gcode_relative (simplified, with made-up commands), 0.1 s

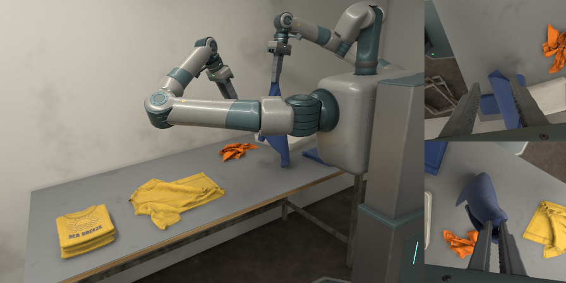R 547 -15 442, -4 21 -98, -34 92 21, 11. L 489 244 385, 3 -42 -91, 100 8 0, 50. Base. Camera -599 823 665, 86 -37 -34, -42 -90 -8

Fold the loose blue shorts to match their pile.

T1 G91 G1 X0.0 Y0.0 Z0.0 A0.0 B-0.5 C2.0 S6.2
